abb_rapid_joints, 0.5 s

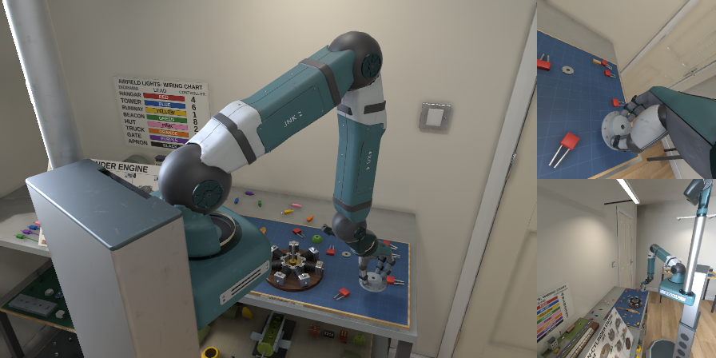R joints 19 57 124 -38 -2, 489 -133 93, 0 -2 -100, 95 -30 0, 37, tips 15 21 124, 24 73 125, 6 74 125. Torso joints 838. Base. Camera -278 -458 794, 66 59 -47, 66 -75 -1
MoveAbsJ [19.0,56.9,124.2,-38.2,-1.9], vmax, fine, tool0;
g_MoveTo 37.4;
Set_thumb [15.3,20.9,124.5];
Set_index [23.7,72.9,125.3];
Set_middle [5.8,73.6,125.4];
Set_torso [838.5];
Set_base [0.0,0.0,0.0];

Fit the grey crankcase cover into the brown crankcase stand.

MoveAbsJ [6.8,51.1,133.1,-41.1,-2.1], vmax, fine, tool0;
g_MoveTo 22.2;
Set_thumb [15.7,34.6,121.4];
Set_index [22.9,67.7,124.2];
Set_middle [5.8,66.5,123.4];
